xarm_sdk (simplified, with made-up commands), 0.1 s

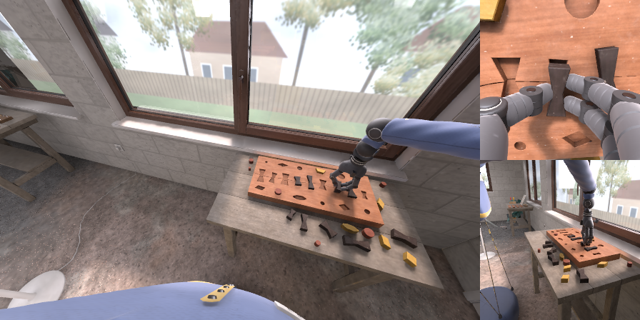R 786 -346 80, 0 1 -100, -14 -99 -1, 11, tips 0 -19 176, 15 15 178, -15 15 178. Base. Camera 135 17 790, 68 21 -71, 29 -96 -1
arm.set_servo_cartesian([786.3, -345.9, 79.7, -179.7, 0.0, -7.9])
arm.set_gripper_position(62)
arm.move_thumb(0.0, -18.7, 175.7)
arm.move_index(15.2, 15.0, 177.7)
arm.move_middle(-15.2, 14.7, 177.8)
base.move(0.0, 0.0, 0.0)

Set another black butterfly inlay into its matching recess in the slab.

arm.set_servo_cartesian([787.8, -345.8, 78.0, -180.3, 0.3, -7.9])
arm.set_gripper_position(0)
arm.move_thumb(0.0, -5.9, 170.4)
arm.move_index(15.2, 4.2, 173.8)
arm.move_middle(-15.2, 3.9, 173.8)
